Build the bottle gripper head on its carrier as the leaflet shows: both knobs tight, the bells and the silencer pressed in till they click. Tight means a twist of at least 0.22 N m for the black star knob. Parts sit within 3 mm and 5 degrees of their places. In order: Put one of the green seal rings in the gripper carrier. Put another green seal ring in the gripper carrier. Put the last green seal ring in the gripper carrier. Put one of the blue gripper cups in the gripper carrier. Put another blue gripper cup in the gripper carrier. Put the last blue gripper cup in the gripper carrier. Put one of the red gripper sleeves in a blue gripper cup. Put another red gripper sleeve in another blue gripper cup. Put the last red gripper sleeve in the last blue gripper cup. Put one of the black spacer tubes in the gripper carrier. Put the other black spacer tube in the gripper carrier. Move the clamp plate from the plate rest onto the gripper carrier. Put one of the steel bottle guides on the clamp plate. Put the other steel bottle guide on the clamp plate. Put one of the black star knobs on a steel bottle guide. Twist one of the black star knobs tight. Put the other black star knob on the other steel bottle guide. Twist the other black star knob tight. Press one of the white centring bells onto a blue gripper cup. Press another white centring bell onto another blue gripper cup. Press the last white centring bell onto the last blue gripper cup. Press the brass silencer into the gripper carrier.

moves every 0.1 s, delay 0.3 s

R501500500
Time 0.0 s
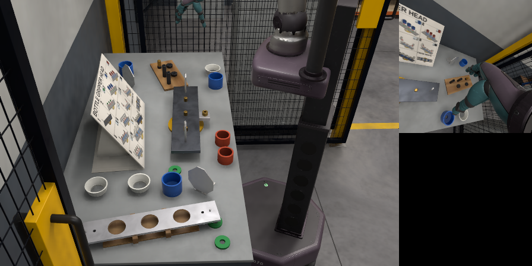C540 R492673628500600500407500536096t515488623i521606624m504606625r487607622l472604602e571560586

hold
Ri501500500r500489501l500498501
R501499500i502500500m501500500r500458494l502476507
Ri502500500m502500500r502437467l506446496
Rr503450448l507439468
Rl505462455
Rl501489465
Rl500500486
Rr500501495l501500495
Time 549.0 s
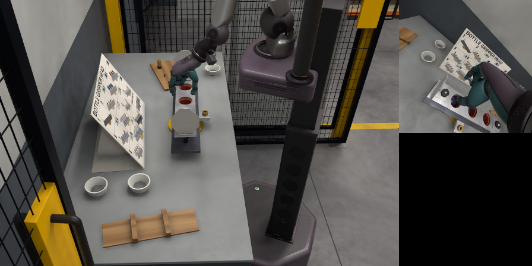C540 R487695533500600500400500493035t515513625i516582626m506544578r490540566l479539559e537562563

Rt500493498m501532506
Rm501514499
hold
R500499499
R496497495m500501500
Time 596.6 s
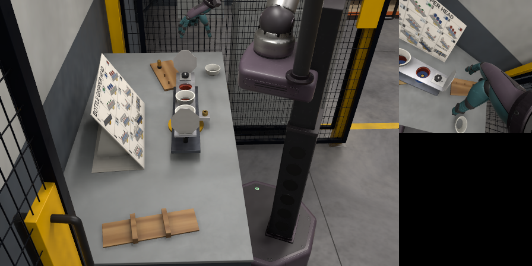C540 R498688635501600499400501503096t515487623i524606624m506606626r490541566l479539560e593583621

R521528542
R522531539501503500500
R522532537501503500500
R523533535
R522534535500502500500
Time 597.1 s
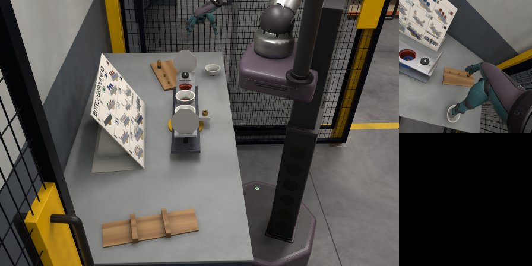C540 R505696655501600499400501506096t515487623i524606624m506606626r490541566l479539560e601596629

R520539532500502500500e511541514
R518544529
R515550523
R511552519501501500500
R508555514
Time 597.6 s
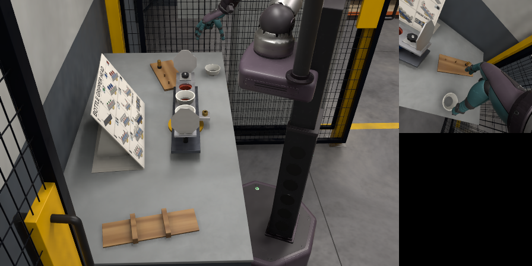C540 R514711671500600499400500509096t515487623i524606624m506606626r490541566l479539560e606611635

R506554511
R503551507
R501546503
R500537500
R499528499
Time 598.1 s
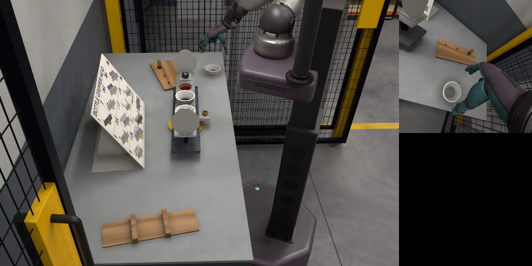C540 R519733679500600499401500511096t515487623i524606624m506606626r490541566l479539560e607630641

R500517499
hold
hold
hold
hold
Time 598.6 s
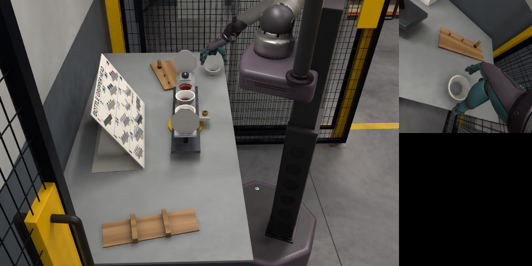C540 R519749680500600499401501511096t515487623i524606624m506606626r490541566l479539560e605642643

hold
R499499499
hold
R499499498
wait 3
R499501501
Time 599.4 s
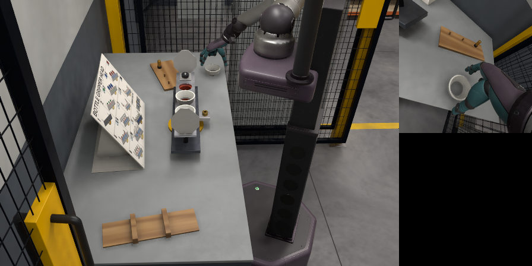C540 R519749680500600500401501511096t515487623i524606624m506606626r490541566l479539560e605643643

R498504502
R497508503
R497511503
R498513501e497514501
R499513500
R499512499
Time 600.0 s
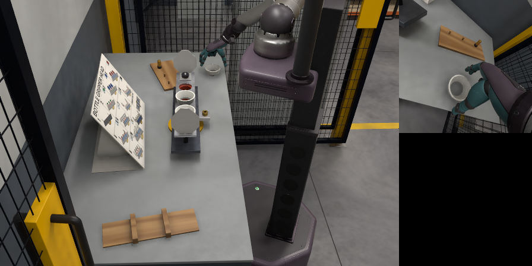C540 R519751681500600500401501511096t515487623i524606624m506606626r490541566l479539560e604644644

R499510499
hold
hold
hold
hold
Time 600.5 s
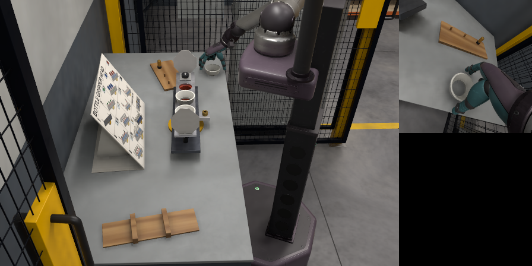C540 R518756681500600499401501511096t515487623i524606624m506606626r490541566l479539560e603649644

Rt500511502i500495501m500495500
hold
Ri500494501
Rt499505500i500495500m500496500
Rt500503500i500495500m500495500
Rt500503500i500496500
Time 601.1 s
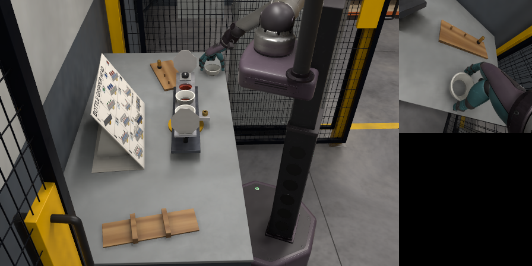C540 R518757681500600500401501511090t516497625i524601625m506602625r490541566l479539560e603650644

Rt500504500i500496500m500495500
Rt500504500i500495500m500495500
Rt500504500i500496500m500495500
Rt500504500i500496500m500495500
Rt500504500i500495500m500495500
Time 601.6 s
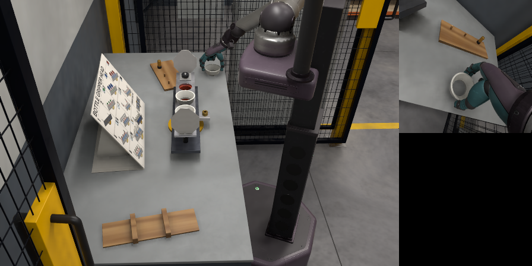C540 R518757681500600500401501511077t515502625i524593626m506595625r490541566l479539560e603650644

Rt500499500i500501500m500495500
Rt500498500i500501500m500495500
Rt500503500i500498500m500499500
Rt500514500i499493500m500497499r500500498l500500498
Rt501522499i499490500m500493499r500500497l501500497
Rt501522499i499489500m500491499
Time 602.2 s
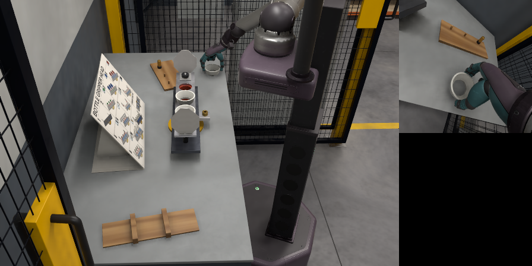C540 R518757681500600500401501511071t515503625i524591625m506588626r490541566l479539560e603650644

Rt501521498i499488500m500489499r500500497l501501497
Ri499487500r500500497
Rl500500498
Rr500500497l500500498
hold
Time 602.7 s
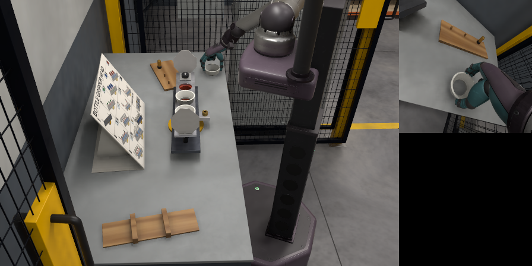C540 R518757681500600500401501511066t515507625i524589625m506588625r490541563l479539556e603650644

Ri499488500r500501497l500501498
hold
R500498499
R500492499r499501498l500501498
R500485500
R501474500
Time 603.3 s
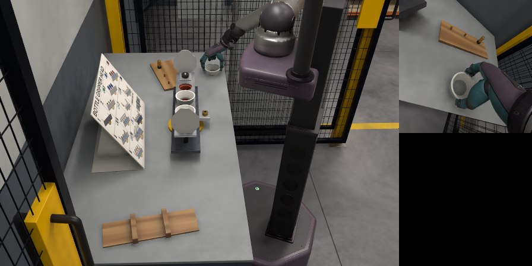C540 R518757681500600500401501511066t515507624i524589625m506587625r491541558l479541552e603650644

R501466500
R500457497
R498451495
R495447492
R493445488
